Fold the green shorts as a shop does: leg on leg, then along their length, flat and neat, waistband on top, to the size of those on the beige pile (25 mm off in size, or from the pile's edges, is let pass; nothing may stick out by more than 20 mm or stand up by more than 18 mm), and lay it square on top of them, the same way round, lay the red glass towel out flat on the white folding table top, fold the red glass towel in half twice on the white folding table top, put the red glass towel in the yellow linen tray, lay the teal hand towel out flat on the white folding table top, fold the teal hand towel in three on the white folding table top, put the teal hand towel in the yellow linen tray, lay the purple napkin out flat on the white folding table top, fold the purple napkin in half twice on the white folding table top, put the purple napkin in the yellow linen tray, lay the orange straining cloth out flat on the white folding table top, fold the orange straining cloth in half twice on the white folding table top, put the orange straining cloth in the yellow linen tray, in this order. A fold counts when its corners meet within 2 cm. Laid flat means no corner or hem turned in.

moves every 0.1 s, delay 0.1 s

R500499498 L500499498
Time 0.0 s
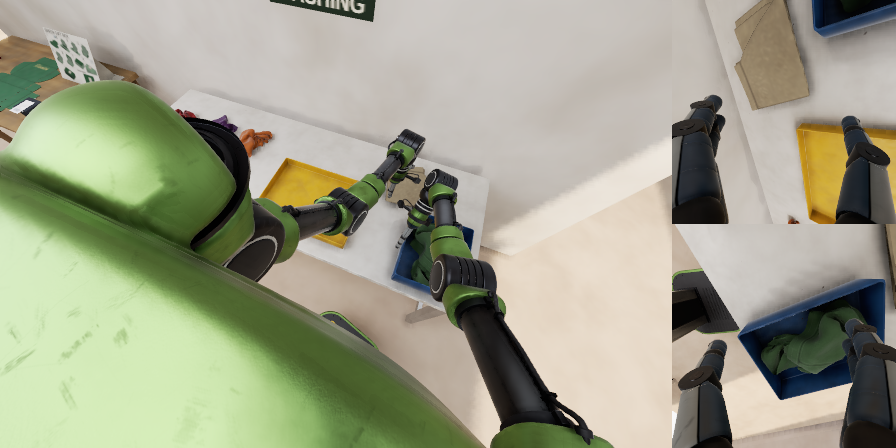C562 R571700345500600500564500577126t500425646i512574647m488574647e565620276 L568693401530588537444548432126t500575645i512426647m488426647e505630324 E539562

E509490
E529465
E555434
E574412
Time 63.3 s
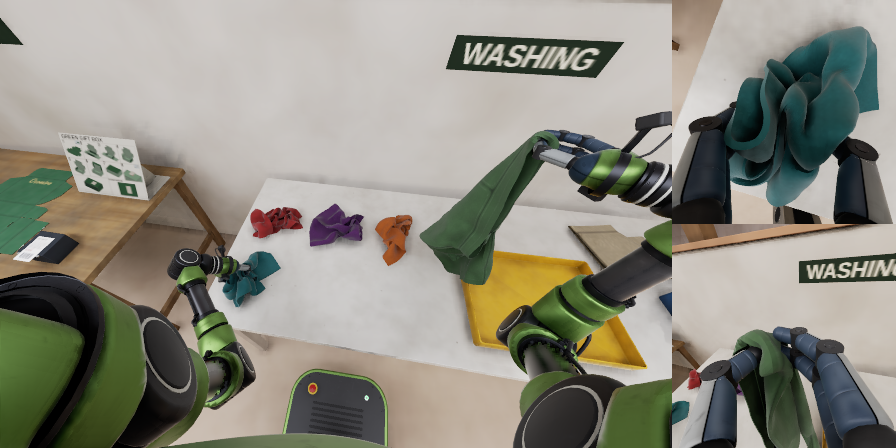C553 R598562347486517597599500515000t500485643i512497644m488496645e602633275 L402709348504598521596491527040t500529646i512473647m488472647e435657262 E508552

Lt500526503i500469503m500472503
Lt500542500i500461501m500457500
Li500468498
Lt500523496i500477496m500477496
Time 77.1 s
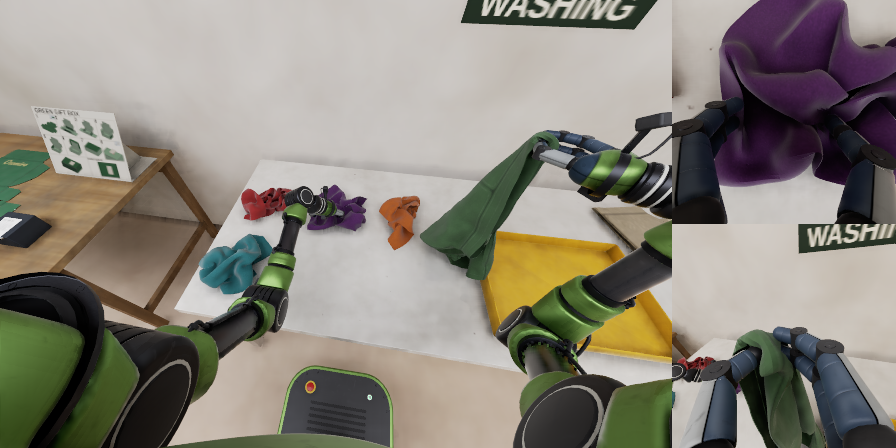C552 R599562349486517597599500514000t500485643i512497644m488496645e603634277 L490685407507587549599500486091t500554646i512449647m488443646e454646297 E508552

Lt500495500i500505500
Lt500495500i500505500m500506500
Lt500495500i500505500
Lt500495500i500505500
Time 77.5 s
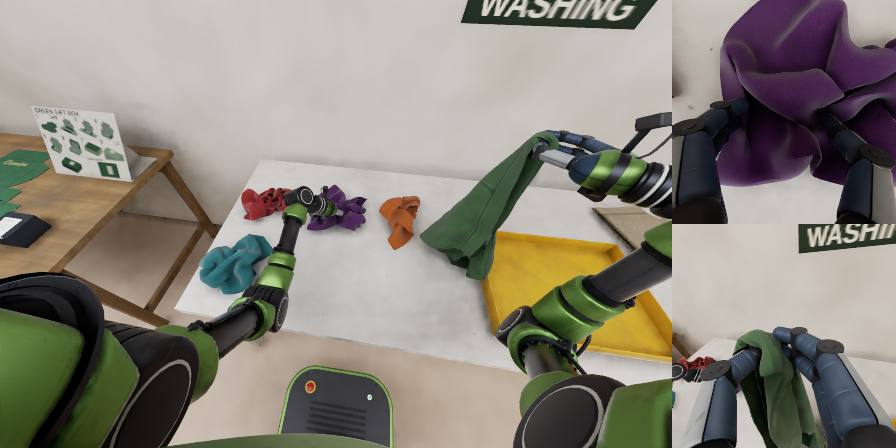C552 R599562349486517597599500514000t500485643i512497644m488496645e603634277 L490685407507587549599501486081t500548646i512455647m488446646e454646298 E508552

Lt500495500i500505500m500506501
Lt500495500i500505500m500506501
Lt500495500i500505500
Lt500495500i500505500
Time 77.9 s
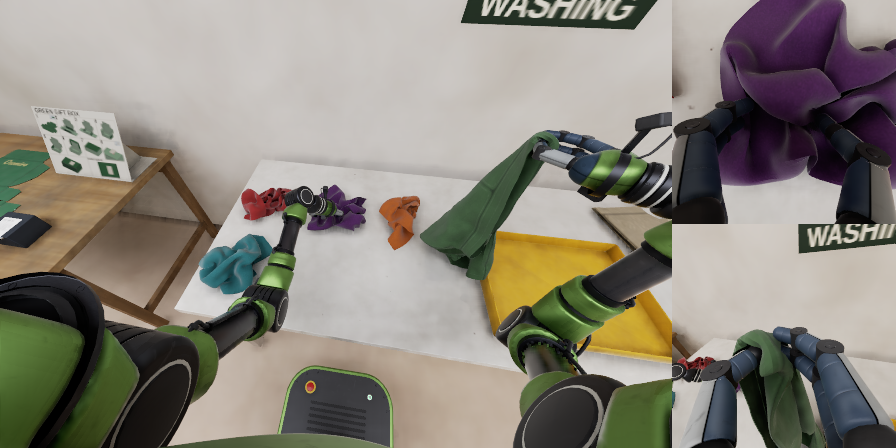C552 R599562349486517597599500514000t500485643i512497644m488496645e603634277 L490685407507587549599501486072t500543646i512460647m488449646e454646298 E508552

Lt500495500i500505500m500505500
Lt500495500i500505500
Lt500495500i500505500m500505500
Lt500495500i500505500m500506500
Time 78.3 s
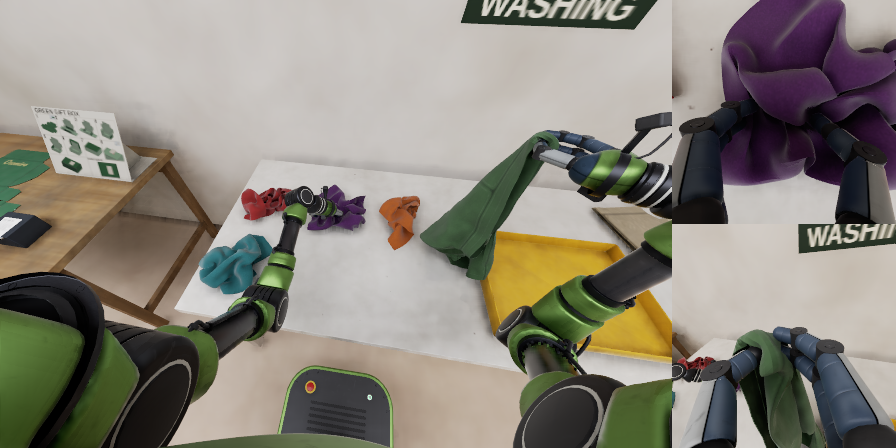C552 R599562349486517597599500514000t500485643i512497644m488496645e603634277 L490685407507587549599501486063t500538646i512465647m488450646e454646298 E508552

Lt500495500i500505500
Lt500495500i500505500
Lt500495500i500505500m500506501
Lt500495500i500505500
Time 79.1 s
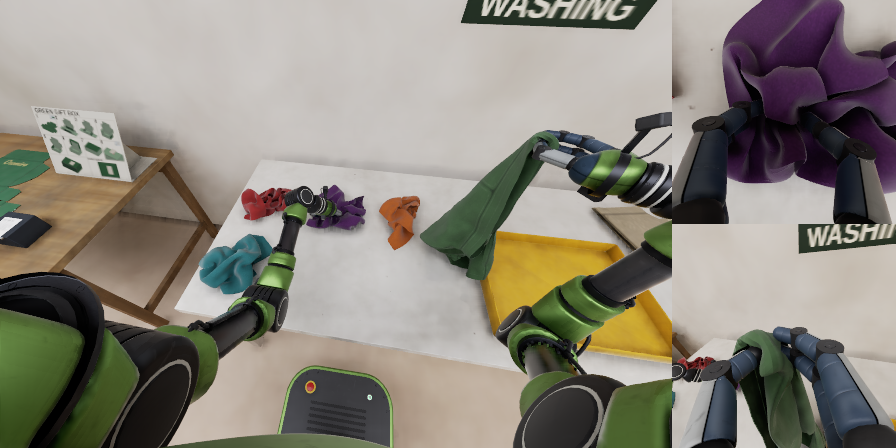C552 R599562349486517597599500514000t500485643i512497644m488496645e603634277 L490685407507587549599501486044t500527646i512476647m488454647e454646298 E508552

Lt500494500i500505500m500505500
Lt500494500i500506500m500505500
Lt500494500i500506500m500505500
Lt500494500i500506500m500505501
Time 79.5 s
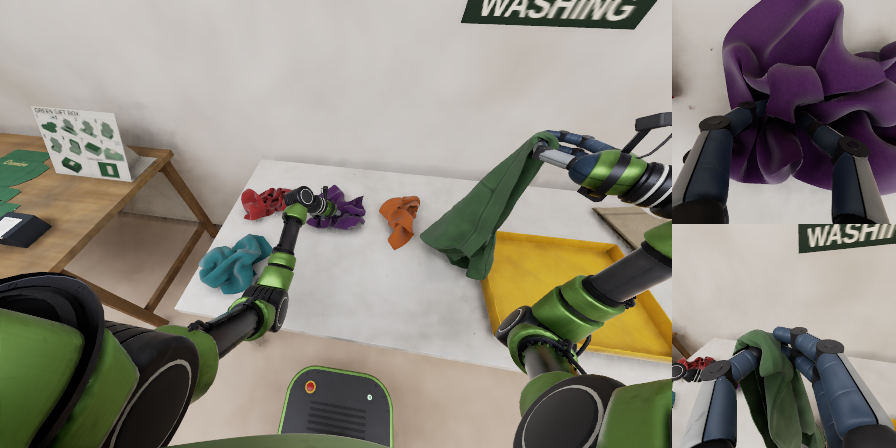C552 R599562349486517597599500514000t500485643i512497644m488496645e603634277 L490685407507587549599501486034t500520646i512482647m488456646e454646298 E508552

Lt500494500i500506500m500505501
Lt500494500i500506500
Lt500494500i500506500m500505500
Lt500494500i500506500
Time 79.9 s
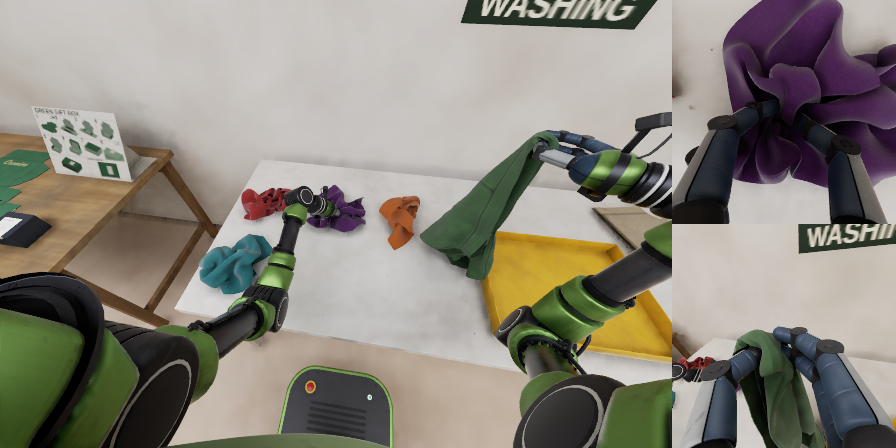C552 R599562349486517597599500514000t500485643i512497644m488496645e603634277 L490684407507587549599501486024t500513646i512488647m488458647e454646298 E508552

Lt500494500i500507500
Lt500494499i500507499m500505500
Lt500493499i500508499
Lt500493499i500508499m500505500
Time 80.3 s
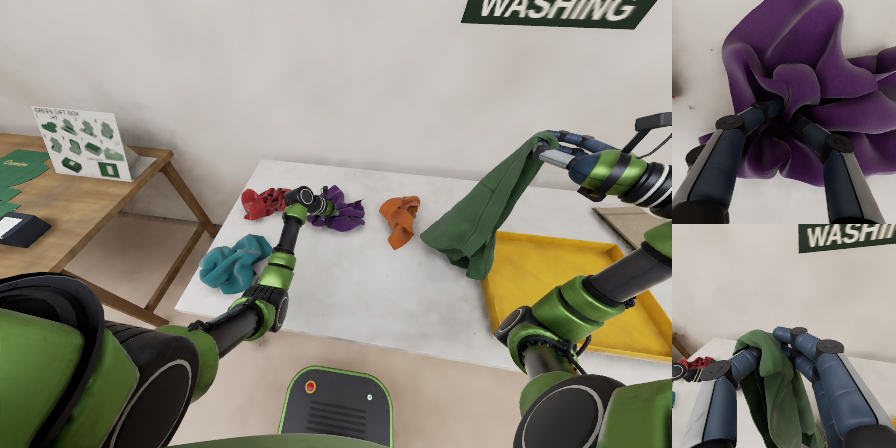C552 R599562349486517597599500514000t500485643i512497644m488496645e603634277 L490685407507587549599501486016t500508646i512492648m488459647e454646298 E508552

Lt500493499m500505500
Lt500498499i500504498m500505500
Lm500505500
Lt500491496i500511496
Lt500479489i500520491m500514498
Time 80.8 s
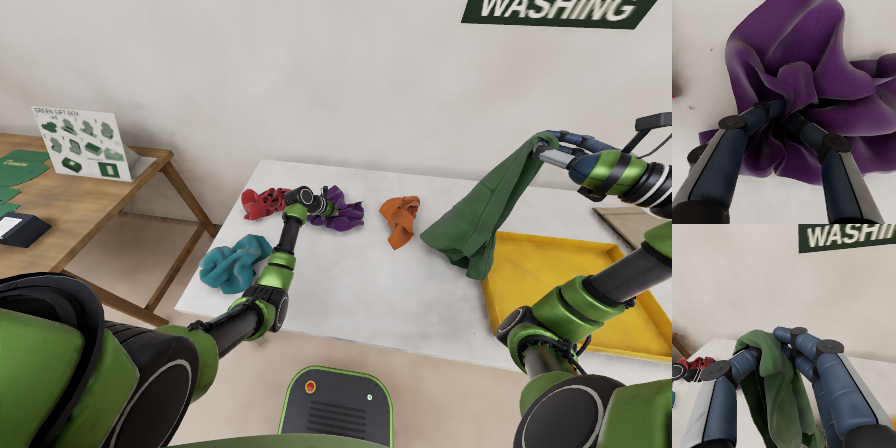C552 R599562349486517597599500514000t500485643i512497644m488496645e603634277 L490685407507587549599501486013t500507647i512493649m488461646e454646298 E508552

Lt500469480i500528484m500523495
Lt500467477i500532481m500525494
Lt500467477
L499498500t500473483i500528485m500508499
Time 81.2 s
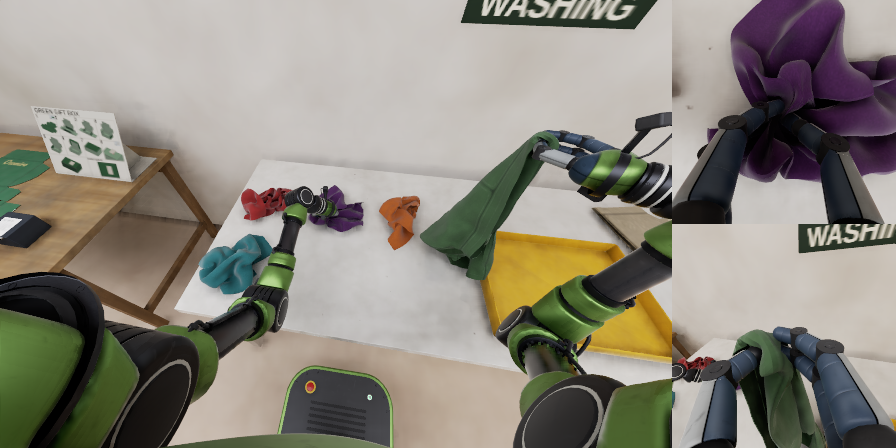C552 R599562349486517597599500514000t500485643i512497644m488496645e603634277 L490685407507587549599500486002t500504645i512492649m488476644e454646297 E508552

L500493503t500478488i500524489m500502501
L500488506t500483491i500520491m500498501
L500481512
L500478516
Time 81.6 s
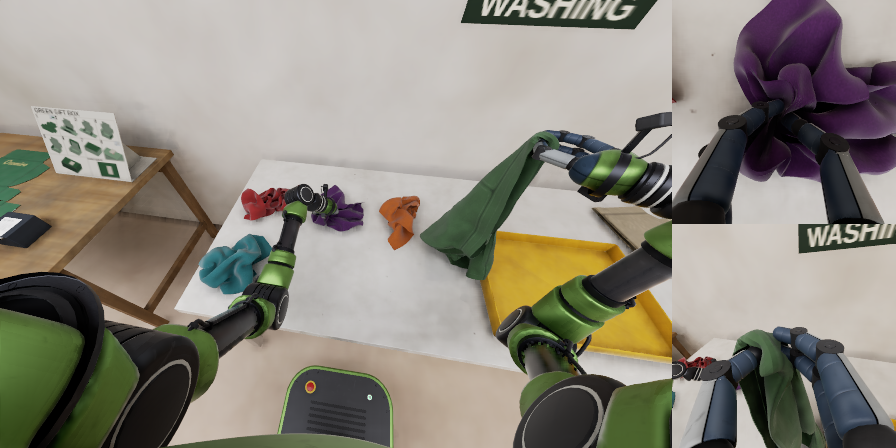C552 R599562349486517597599500514000t500485643i512497644m488496645e603634277 L491683409507587549599500486004t500504646i512492649m488474645e454645299 E508552

L501480521502500500500m500501500
L501485525504500499500
L502491528507500499500
L502495530509500498500
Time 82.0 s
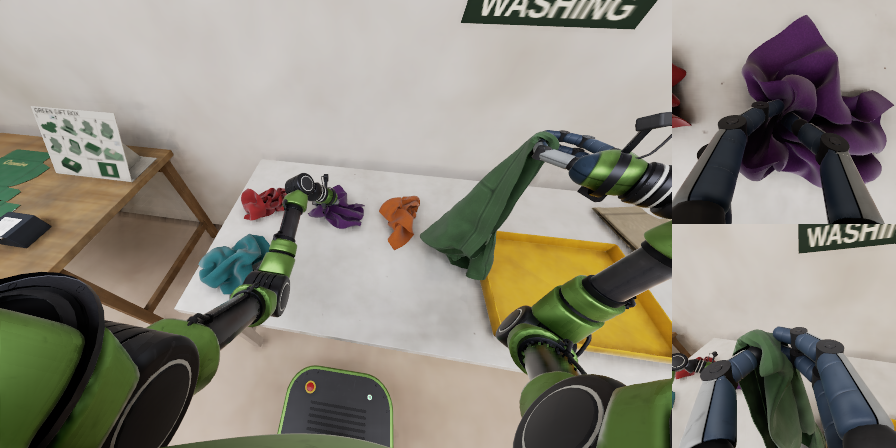C552 R599564348486517597599500515000t500485643i512497644m488496645e603635276 L491678415507585552599500486004t500504646i512492649m488473645e455643303 E508552

L502496530510500498500
L501497530510500498500t500480490i500522490m500504499
L501498530509500499500t500477487i500525488m500506498
L501498531509500499500t500480489i500523489m500504499
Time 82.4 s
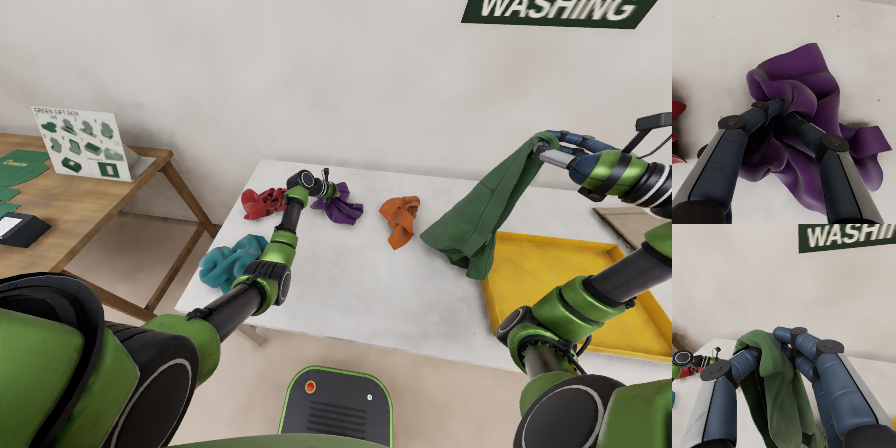C552 R599564348486517597599500515000t500485643i512497644m488496645e603635276 L492677427509579561599500486004t500503646i512491649m488474645e455638309 E508552

L502499531509500498500t500478487i500525488m500506499
L502500530509501498500t500475484i500528486m500508498
L502504529t500472482i500530484m500511497
L501507527t500470479i500532482m500513496
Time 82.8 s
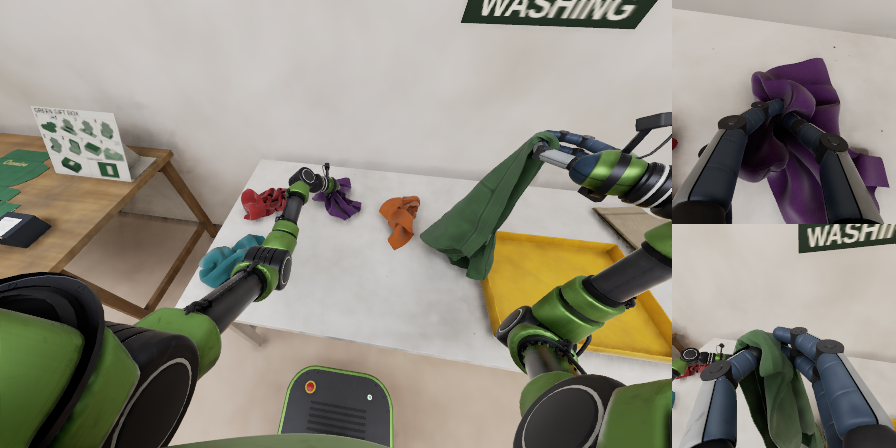C552 R599564348486517597599500515000t500485643i512497644m488496645e603635276 L493677438511572568599499485002t500503646i512491649m488476645e456632316 E508552

L500508522t500468477i500534481m500514496
L499507514
L499504506
Lt500472481i500531483m500509497
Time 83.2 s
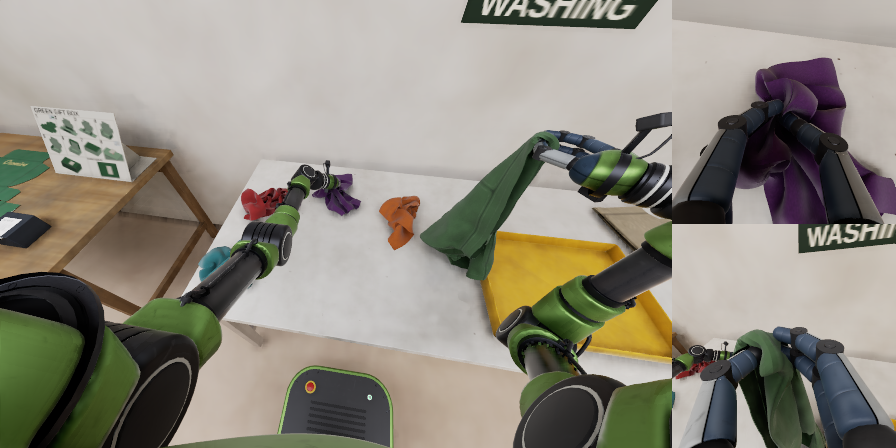C552 R599564348486517597599500515000t500485643i512497644m488496645e603635276 L493681446511571569599499485001t500503646i512491649m488478644e457620326 E508552

L499498498501499500500t500477486i500527487m500504499
Lt500482490i500522490m500499500
L499499498t500483491i500521490m500498500
hold
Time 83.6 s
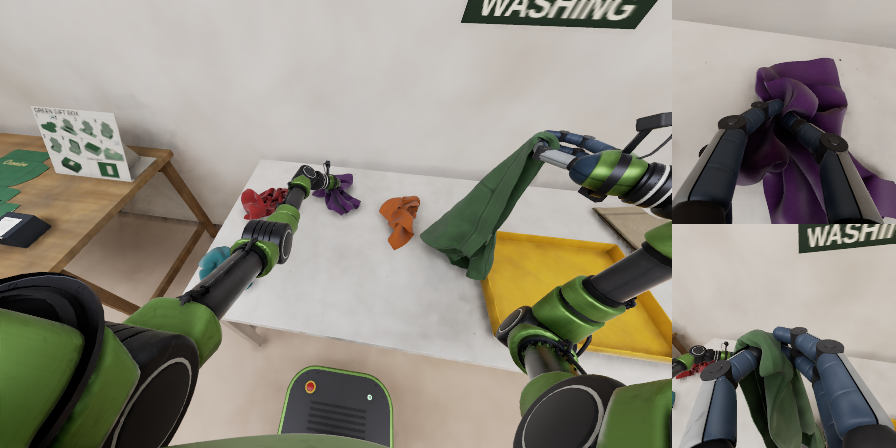C552 R599564348486517597599500515000t500485643i512497644m488496645e603635276 L493681446510571570599499486003t500503646i512491650m488476645e457619326 E508552

Lm500501500
Li500521491
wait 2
L499498497
L499497496
hold
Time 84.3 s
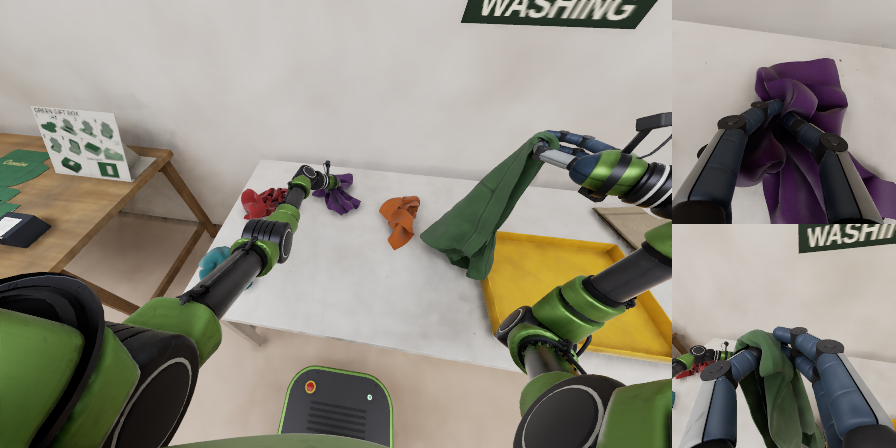C552 R599564348486517597599500515000t500485643i512497644m488496645e603635276 L493681446510571570599499486003t500503646i512491650m488474645e457619327 E508552

hold
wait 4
Lt500484492
Lt500498498i500507496m500495501
Lt500529503i500477500m500480502
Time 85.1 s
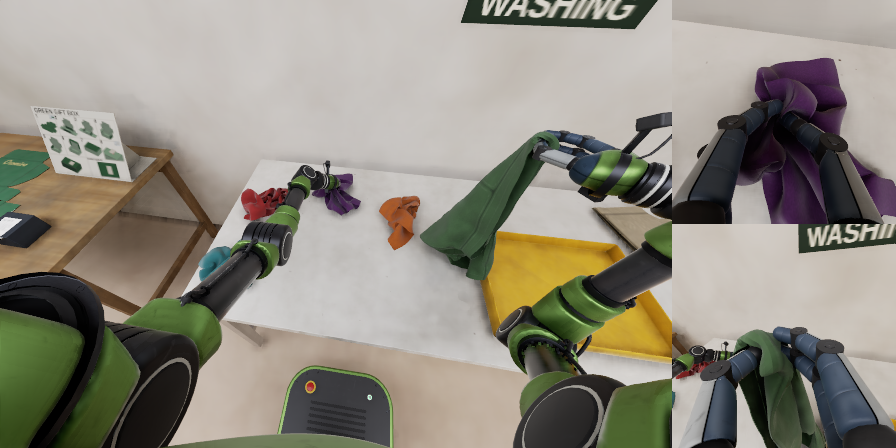C552 R599564348486517597599500515000t500485643i512497644m488496645e603635276 L493680446510571570599499486003t500503646i512491650m488474645e457620326 E508552

Lt500548502i500455498m500470502
Lt500555499i500455499m500472501
Lt500537496i500466496
Lm500492499
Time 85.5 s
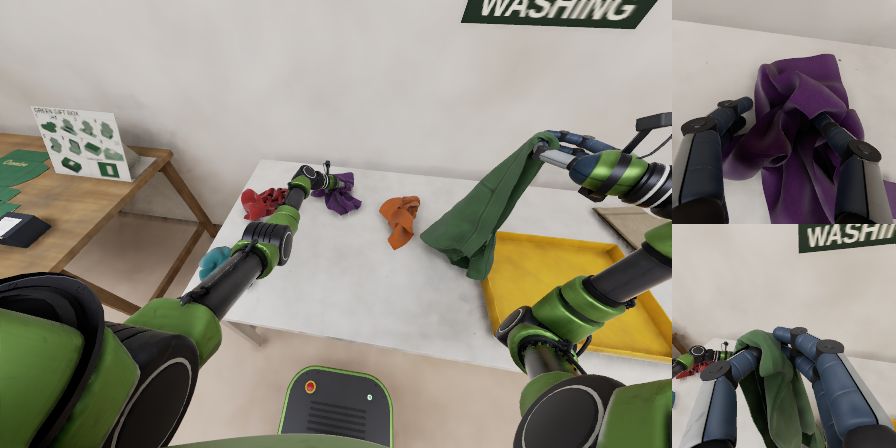C552 R599564348486517597599500515000t500485643i512497644m488496645e603635276 L493680446510571570599499486083t500549648i512452649m488446648e457620326 E508552

Lt500505498
Lt500501500
Li500499500
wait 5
L499490495
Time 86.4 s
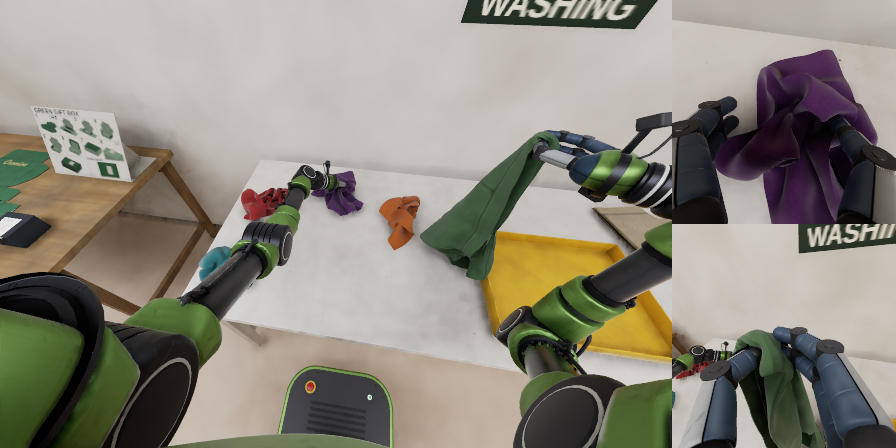C552 R599564348486517597599500515000t500485643i512497644m488496645e603635276 L493680446510571570599499486101t500559646i512441646m488441647e457620326 E508552

L498480492
L497466486
L496456480
L495452473
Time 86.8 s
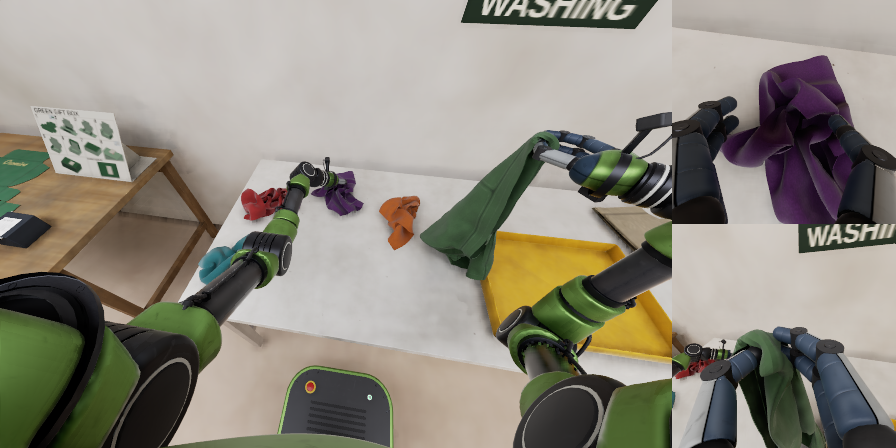C552 R599564348486517597599500515000t500485643i512497644m488496645e603635276 L493673443511571570599499486101t500560646i512442646m488441647e457625322 E508552

L494454468
L491458463501500500500
L488461460
L485464458502500500500
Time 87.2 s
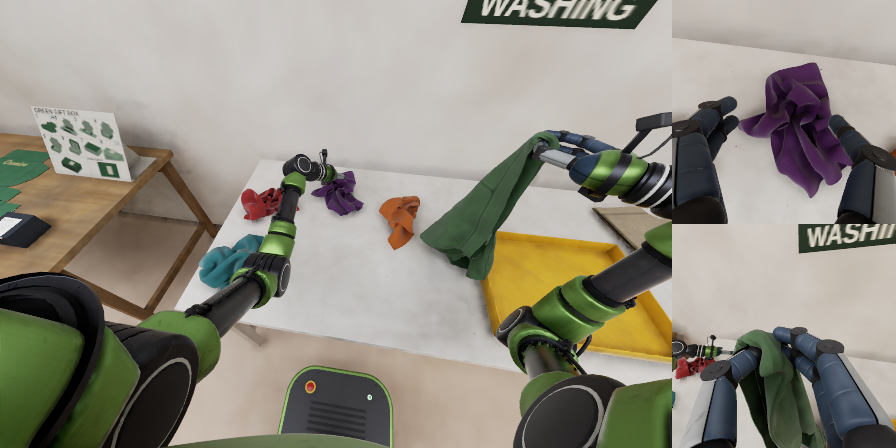C552 R599564348486517597599500515000t500485643i512497644m488496645e603635276 L491657432510570570599500486101t500560646i512442646m488441647e455635313 E508552

L482467458
L479470457502500500500
L477472457
L475474456502500499500
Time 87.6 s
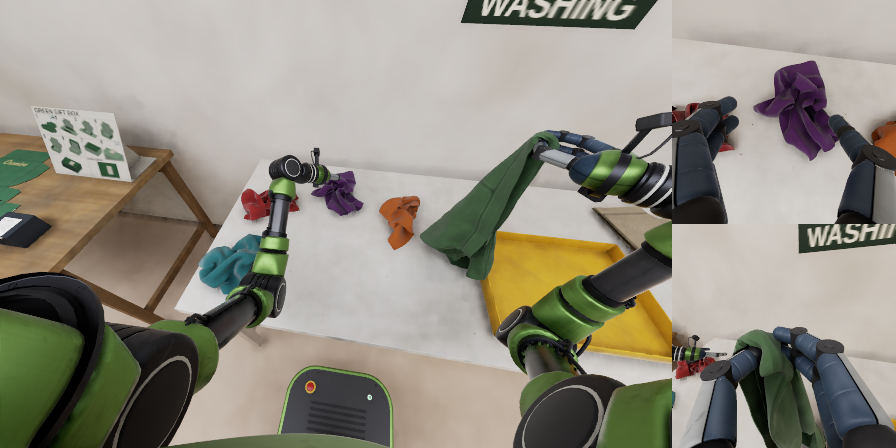C552 R599564348485517597599500515000t500485643i512497644m488496645e603635276 L485646417510568572599500486101t500560646i512442646m488441647e452643303 E508552

L474477456
L472480455
L471482455501500500500
L470484454
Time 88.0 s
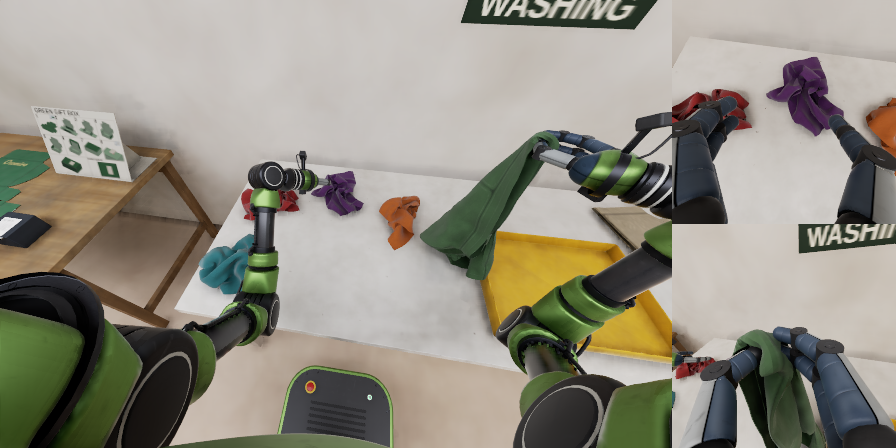C552 R599562349486517597599500514000t500485643i512497644m488496645e603634277 L476636403511567573599499486101t500560646i512442646m488441647e449647295 E508552

L469486454502500500500
L469488454
L468490454
L468493454501501500500
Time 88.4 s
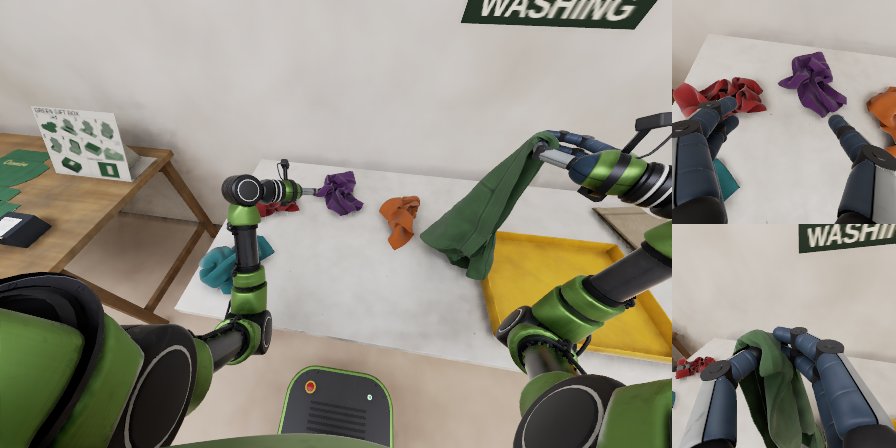C552 R599562349486517597599500514000t500485643i512497644m488496645e603634277 L466631387511566575599500486101t500560646i512442646m488441647e445652285 E508552

L469495455
L474497461501500500500
L479499470
L487500482
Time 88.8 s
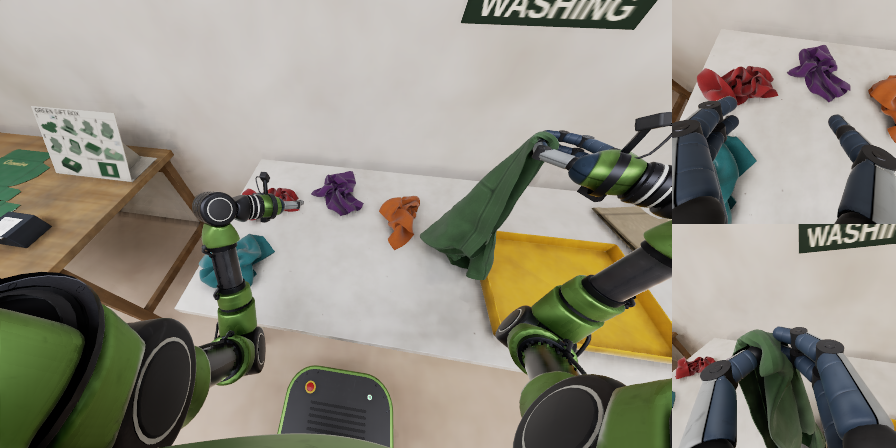C552 R599562349486517597599500514000t500485643i512497644m488496645e603634277 L456630373511564576599500485101t500560646i512442646m488441647e442655275 E508552

hold
hold
hold
hold
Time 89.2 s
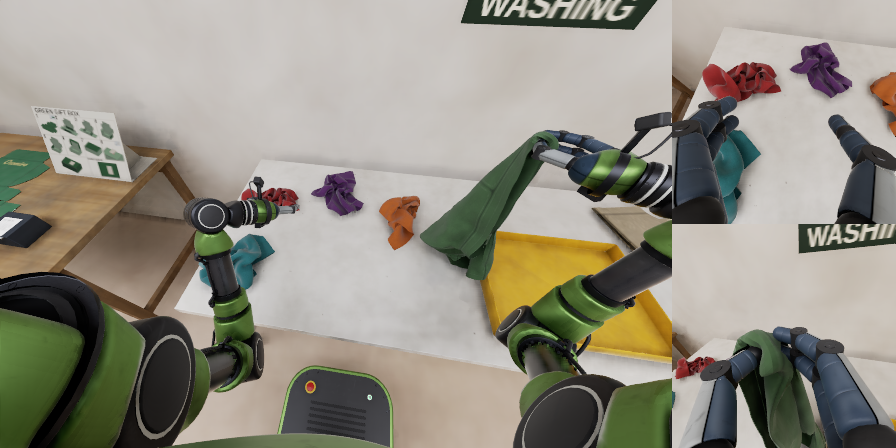C552 R599562349486517597599500514000t500485643i512497644m488496645e603634277 L454630370511565576599500485101t500560646i512442646m488441647e442656271 E508552

hold
hold
L499500500
hold
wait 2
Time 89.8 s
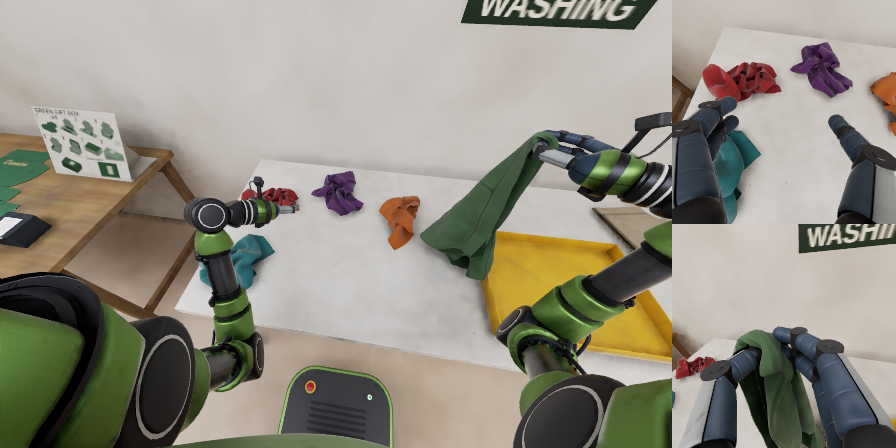C552 R599562349486517597599500514000t500485643i512497644m488496645e603634277 L454630370511565575599500486101t500560646i512442646m488441647e442656272 E508552

R496497502500502500500 L506498497502502499500
R494495506500504500500 L513497495503504499500
R489493512500507500500 L523494492504506498500
R487491516500509500500 L531492490505508498500
R485490519501510500500 L536491488506510497500
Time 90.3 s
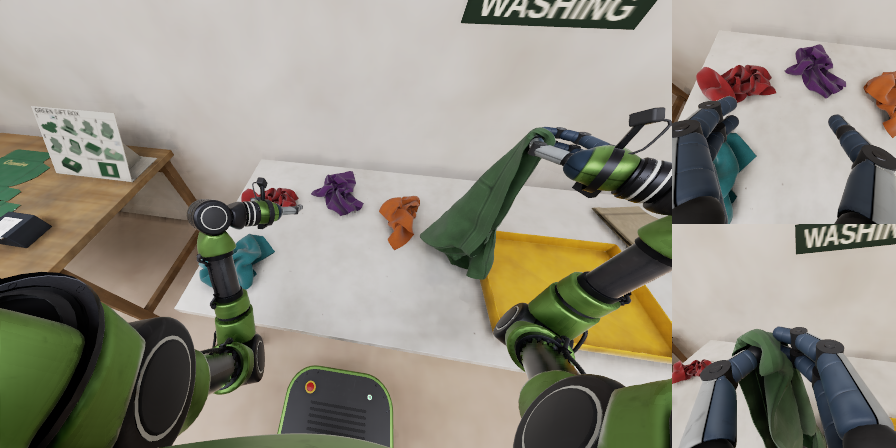C552 R598561351490517598599500510000t500485643i512497644m488496645e602633279 L458629369515562577598499482101t500560646i512442646m488441647e442656270 E508552

R484489520501511500500 L538491488507510496500
R484490520501511500500 L537491487507510496500
R483490519500511500500 L537491487507510496500
R484490519500511500500 L538491487507511497500
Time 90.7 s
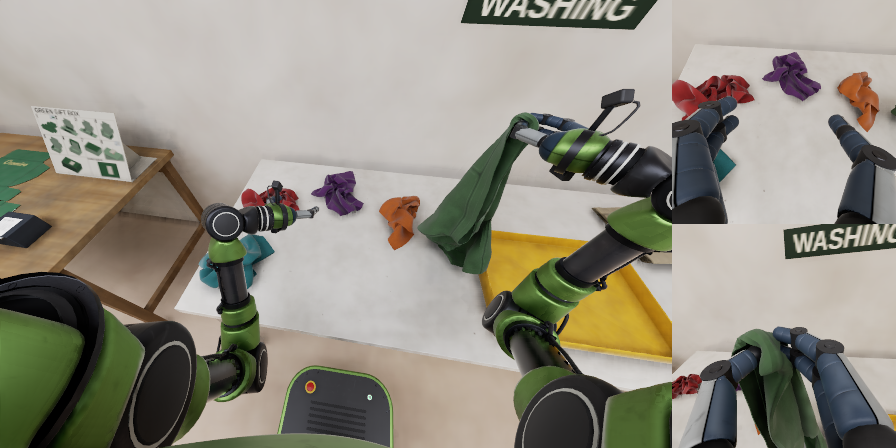C552 R593558359502517598600500498000t500485643i512497644m488496645e596632286 L471626365526556579596497471101t500560646i512442646m488441647e444657266 E508552

R483489520500511500500 L538491487507511497500
R483490520501511500500 L538491487507510497500
R483490520501512500500 L538491487507510496500
R483490520501512500500 L538491487507510496500
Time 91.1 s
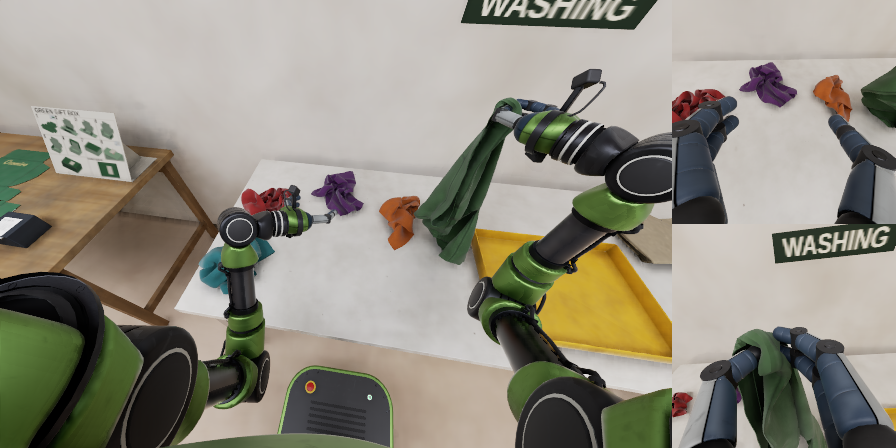C552 R588555366515517597599500484000t500485643i512497644m488496645e589630294 L485623361537548579591497459101t500560646i512442646m488441647e446657263 E508552

R483489520500511500500 L538491488507510496500
R484490520500511500500 L538491489507510496500
R484490521500511500500 L538491489507511497500
R485490521501511500500 L539491488506511497500
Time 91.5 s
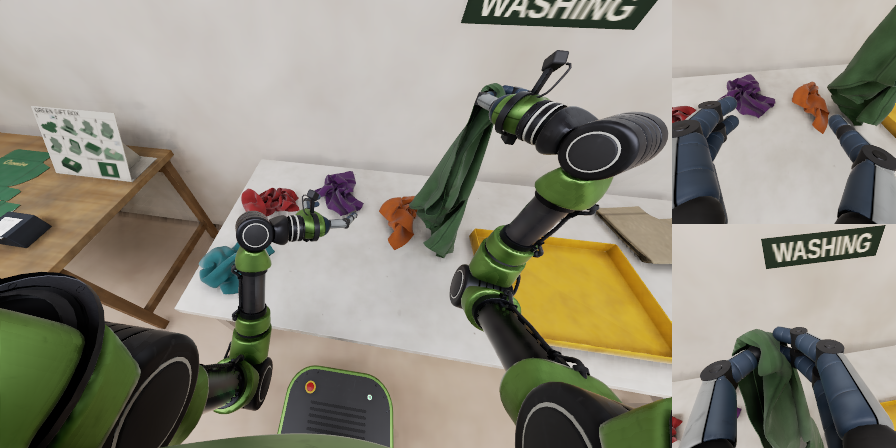C552 R583552374529517594596500471000t500485643i512497644m488496645e579627301 L499620357548540578586497448101t500560646i512442646m488441647e447658261 E508552

R484490520501511500500 L539491487507510497500
R484490520501511500500 L539491487507510496500
R485490519500511500500 L537491487507510496500
R487491516500509500500 L531491489505509497500
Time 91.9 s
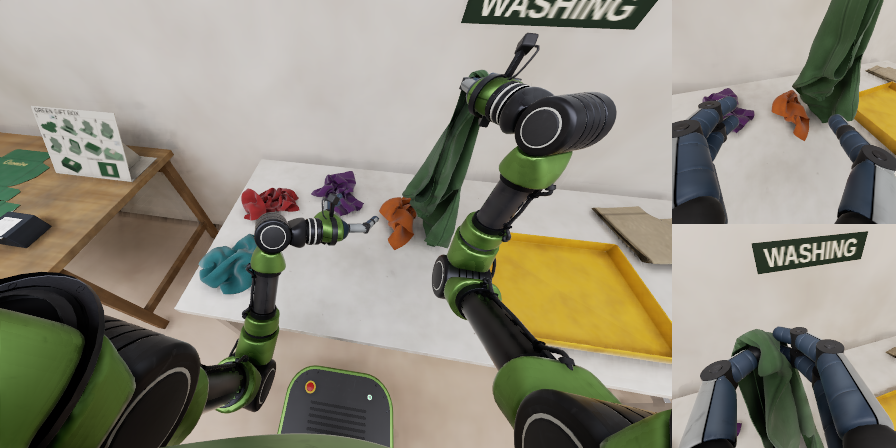C552 R579549381541517590591500458000t500485643i512497644m488496645e568624307 L513616353559532574579499438101t500560646i512442646m488441647e449658261 E508552

R490493512500507500500 L524493492504507498500
R494495507501504500500 L514496495
R497498502 L507498496
hold
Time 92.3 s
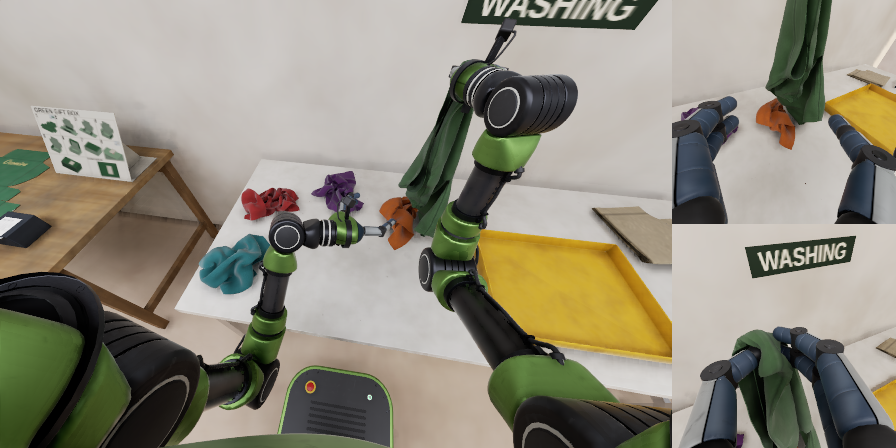C552 R575547387549518585587500450000t500485643i512497644m488496645e561621310 L523614350566526570573500432101t500560646i512442646m488441647e450657263 E508552

hold
hold
hold
hold
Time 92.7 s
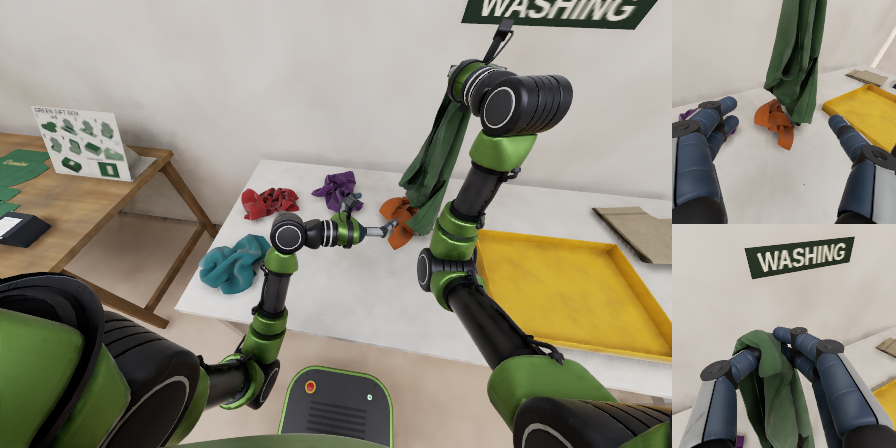C552 R575547387549517585586500450000t500485643i512497644m488496645e561621310 L524614350566526570573500431101t500560646i512442646m488441647e450657263 E508552

hold
R501499498
hold
hold
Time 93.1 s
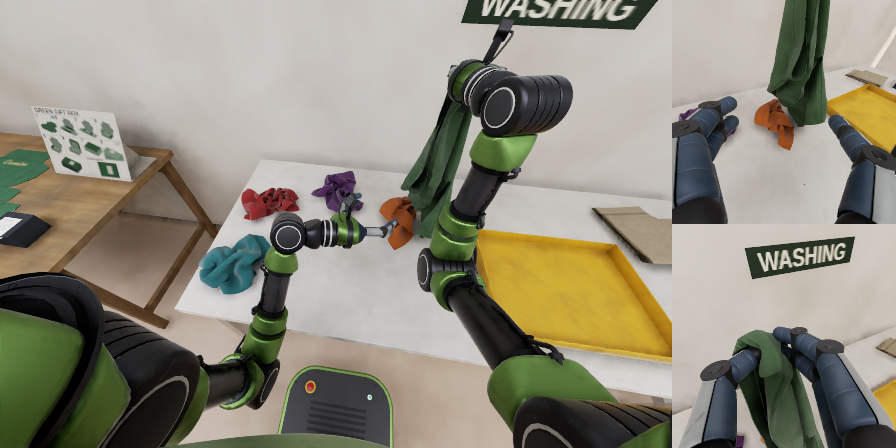C552 R575547387549517585586500450000t500485643i512497644m488496645e561621310 L524614350566526570573500431101t500560646i512442646m488441647e450657263 E508552

hold
R499498499
hold
hold
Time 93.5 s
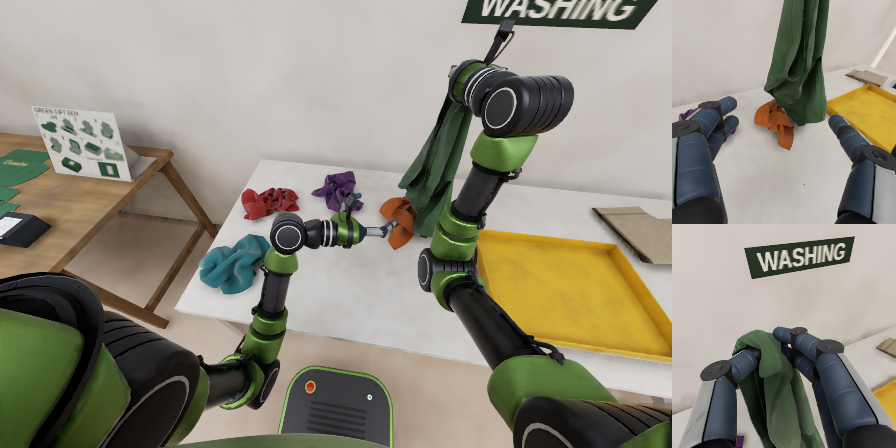C552 R575547387549517585586500450000t500485643i512497644m488496645e561621310 L524614350566526570573500431101t500560646i512442646m488441647e450657263 E508552

hold
hold
hold
hold
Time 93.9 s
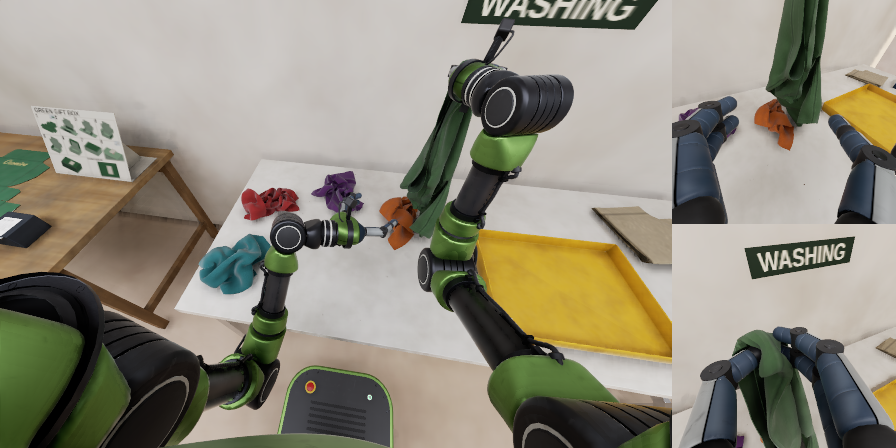C552 R575547387549517585586500450000t500485643i512497644m488496645e561621310 L524614350566526570573500431101t500560646i512442646m488441647e450657263 E508552

hold
hold
hold
hold
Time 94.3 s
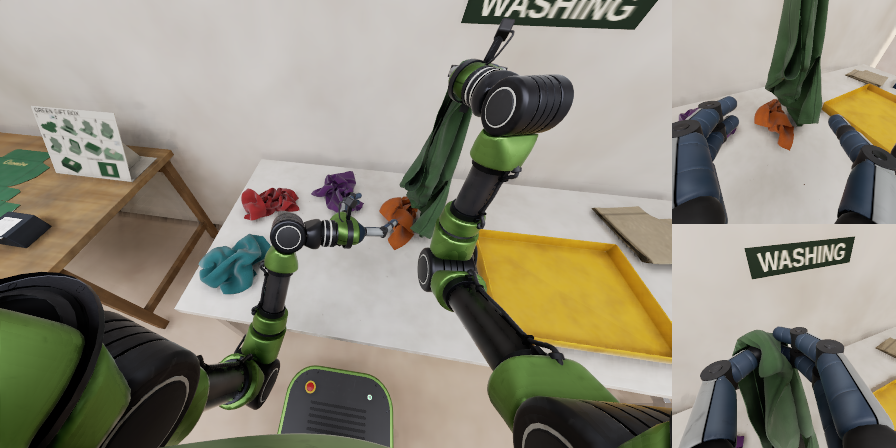C552 R575547387549517585586500450000t500485643i512497644m488496645e561621310 L524614350566526570573500431101t500560646i512442646m488441647e450657263 E508552

hold
hold
hold
hold
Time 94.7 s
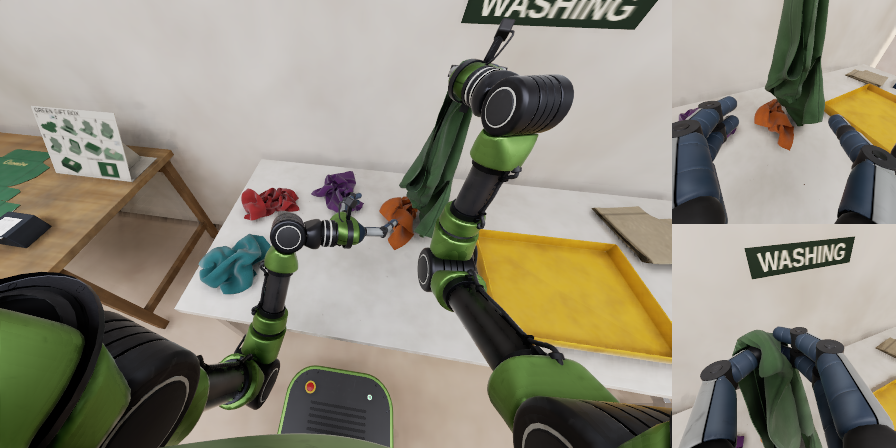C552 R575547387549517585586500450000t500485643i512497644m488496645e561621310 L524614350566526570573500431101t500560646i512442646m488441647e450657263 E508552

hold
hold
hold
hold
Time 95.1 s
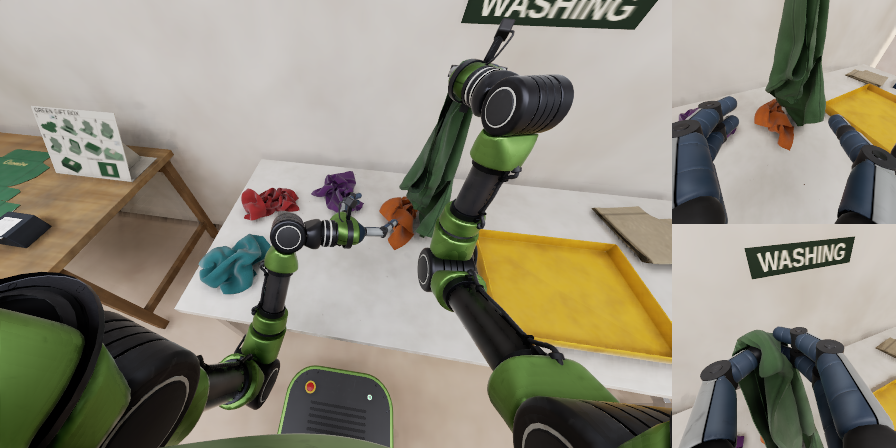C552 R575547387549517585586500450000t500485643i512497644m488496645e561621310 L524614350566526570573500431101t500560646i512442646m488441647e450657263 E508552

hold
hold
hold
hold
